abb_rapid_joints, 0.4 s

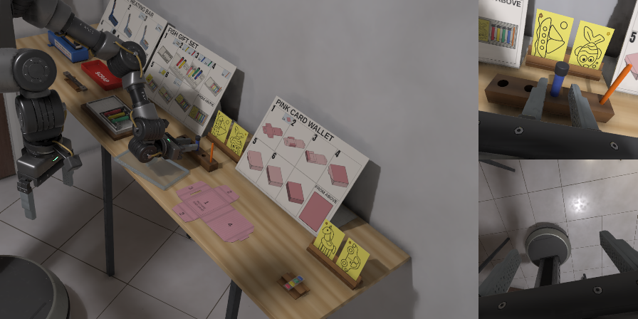R joints 116 27 -111 85 -84 24 145, 578 -258 431, 0 0 -100, 0 -100 0, 110. L joints 50 35 -101 66 -47 -91 2, 533 526 66, 45 86 -26, 89 -46 0, 31. Torso joints 893. Base. Camera 1199 -946 1226, -25 76 -60, 91 39 11
T_ROB_R: MoveAbsJ [116.1,27.2,-111.0,85.4,-83.6,23.7,145.2], vmax, fine, tool0;
T_ROB_R: g_MoveTo 110.0;
T_ROB_L: MoveAbsJ [49.8,35.2,-101.3,65.9,-46.9,-90.6,2.2], vmax, fine, tool0;
T_ROB_L: g_MoveTo 30.5;
Set_torso [892.9];
Set_base [0.0,0.0,0.0];

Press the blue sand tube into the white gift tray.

T_ROB_R: MoveAbsJ [116.1,27.2,-110.9,85.5,-83.7,23.6,145.3], vmax, fine, tool0;
T_ROB_L: MoveAbsJ [52.2,34.6,-107.4,61.8,-43.7,-85.0,2.2], vmax, fine, tool0;
